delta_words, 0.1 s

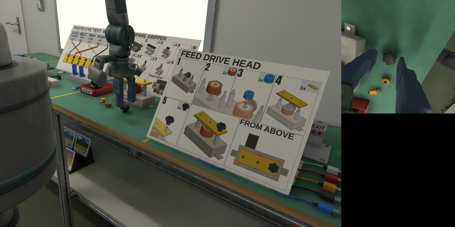R -167 324 885, 0 100 0, -56 0 -83, 50. Base. Camera 364, 2 37 93, 100 -6 0

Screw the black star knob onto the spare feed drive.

R down 2 away 1 B500500500
